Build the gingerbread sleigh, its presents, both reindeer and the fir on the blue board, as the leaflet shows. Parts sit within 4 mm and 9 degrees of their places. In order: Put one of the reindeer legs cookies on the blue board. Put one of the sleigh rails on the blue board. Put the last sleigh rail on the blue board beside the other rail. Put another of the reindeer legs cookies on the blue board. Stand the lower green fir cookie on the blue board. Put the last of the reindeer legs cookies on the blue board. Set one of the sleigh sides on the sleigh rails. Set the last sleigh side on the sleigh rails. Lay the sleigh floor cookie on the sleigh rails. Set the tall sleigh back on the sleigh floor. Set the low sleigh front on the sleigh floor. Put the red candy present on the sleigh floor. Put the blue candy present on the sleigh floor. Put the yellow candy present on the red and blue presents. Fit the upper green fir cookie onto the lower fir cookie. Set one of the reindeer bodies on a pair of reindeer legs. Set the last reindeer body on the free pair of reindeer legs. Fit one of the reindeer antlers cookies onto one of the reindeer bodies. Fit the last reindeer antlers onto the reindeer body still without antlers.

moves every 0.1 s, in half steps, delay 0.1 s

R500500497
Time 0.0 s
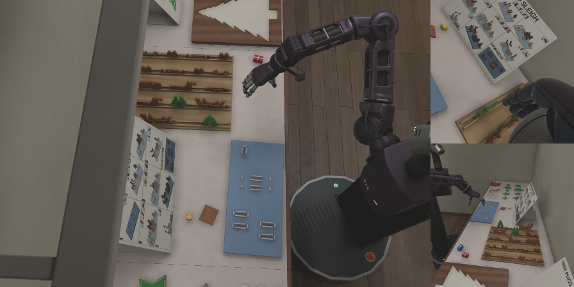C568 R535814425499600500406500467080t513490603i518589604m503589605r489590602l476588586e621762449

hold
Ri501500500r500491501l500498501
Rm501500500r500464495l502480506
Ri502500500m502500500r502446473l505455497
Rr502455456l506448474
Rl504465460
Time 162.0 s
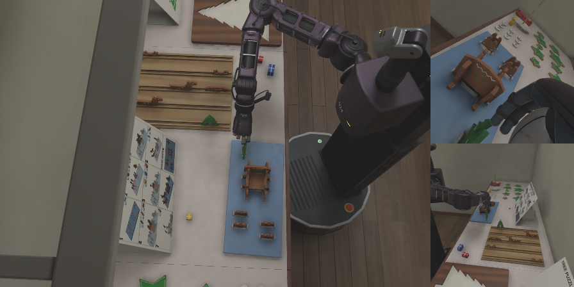C568 R521843398500600496493496400019t513524605i520555605m505555605r492533556l482532550e538780484

R460514603502498501500
R460518601503496500500e541510544
R462520602e538506536
R460520603
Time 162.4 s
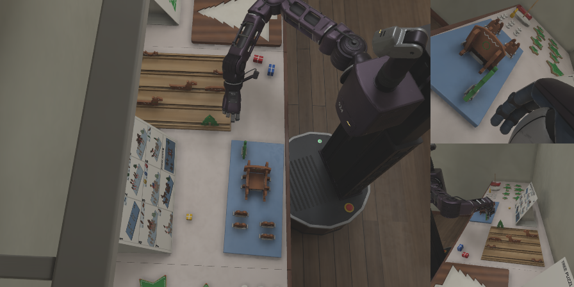C568 R513846420500600497495497400019t513524605i520555605m505555605r492533556l482532550e548783496

R460520606503498503500
R459524605
R460530601
R466534582503498500500
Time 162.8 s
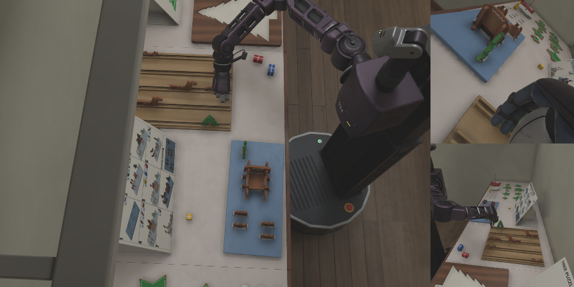C568 R505850442499600498496498400019t513524605i520555605m505555605r492533556l482532550e554786501

R476532561
R487520534502498501500
hold
hold
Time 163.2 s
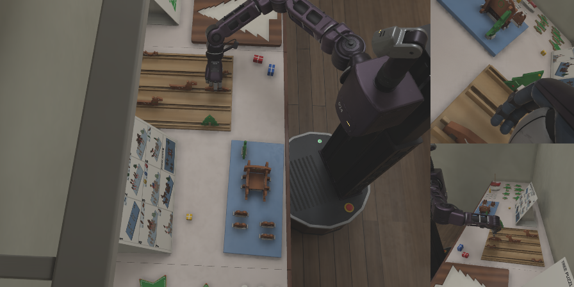C568 R499856456500600498497498400019t513524605i520555605m505555605r492533556l482532550e554788501

hold
hold
R498516499
R498530499
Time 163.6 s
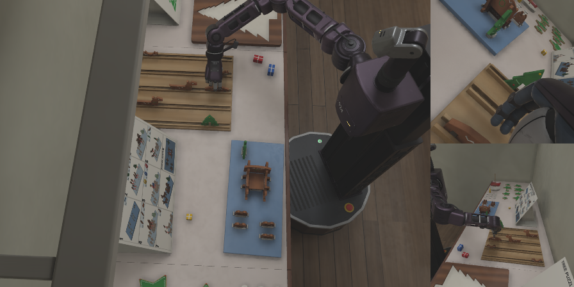C568 R499857456499600498497498400019t513524605i520555605m505555605r492533556l482532550e554788501

R498534499e488506489
R498526499
R498514499
hold
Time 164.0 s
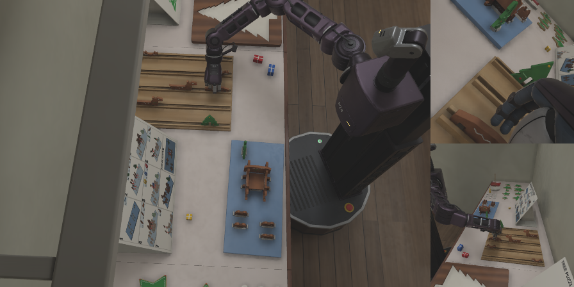C568 R498863456499600498497498400019t513524605i520555605m505555605r492533556l482532550e552790499

hold
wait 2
Rt500505500i500495500m500495500
hold
Rt500505500i500494500m500495500
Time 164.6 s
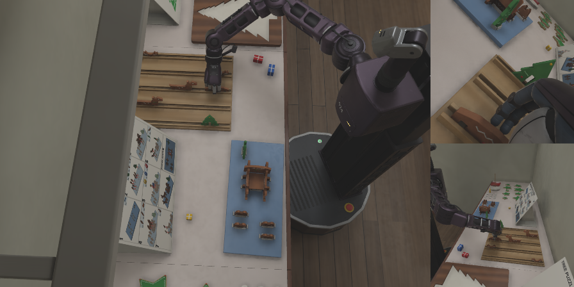C568 R498864456499600499497499400017t513524605i520554606m505555605r492533556l482532550e552790499

Rt500501500i500499500m500499500
Rt500505499i499497499m500497499r500500499l500501500
Rt499502500i500498500m500497500r500501500
Rt500506498i499496499m500497499r500500499
